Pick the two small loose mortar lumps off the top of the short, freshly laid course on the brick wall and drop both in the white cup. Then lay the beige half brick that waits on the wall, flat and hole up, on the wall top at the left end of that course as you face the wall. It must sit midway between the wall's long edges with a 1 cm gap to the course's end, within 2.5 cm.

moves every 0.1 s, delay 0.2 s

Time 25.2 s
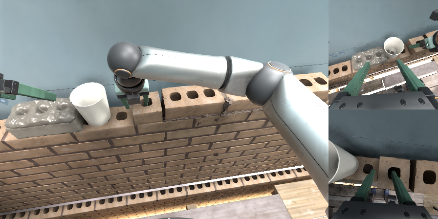C550 R479601340494594534599500515048e552555314 L429568315504582557600500493080e371547245

R514475482507491502500
R517478482509489503500
R517480482509489503500
R515482483508490502500
R511487487506492501500
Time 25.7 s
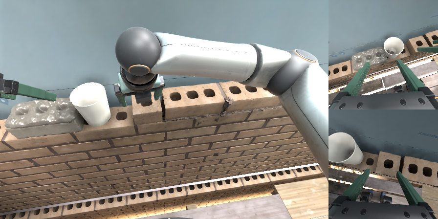C550 R486587331485588545596501529080e564550314 L429568315504582557600500493080e371547245

R507491492504495501500
R504496496
R501499499
hold
hold
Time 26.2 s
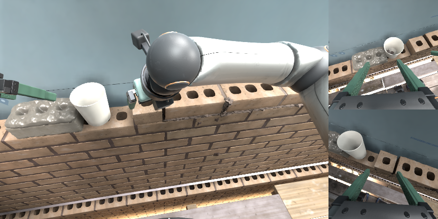C550 R491581326478584550592500539080e569549313 L429568315504582557600500493080e371547245

hold
hold
hold
hold
hold
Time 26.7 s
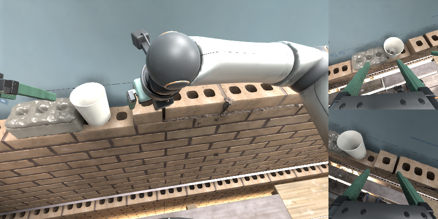C550 R490581326479584550592500539080e569549313 L429568315504582557600500493080e371547245

hold
hold
hold
hold
hold
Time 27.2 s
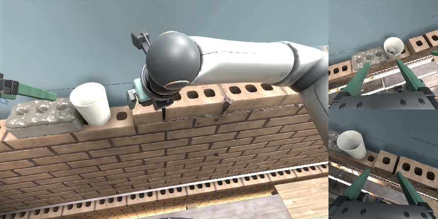C550 R490581326479584550592500539080e569549313 L429568315504582557600500493080e371547245

hold
hold
hold
hold
hold
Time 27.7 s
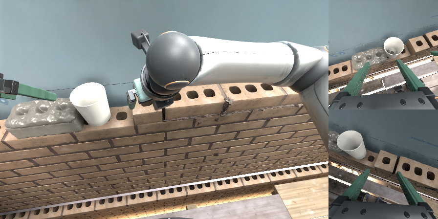C550 R490581326479584550592500539080e569549313 L429568315504582557600500493080e371547245

done
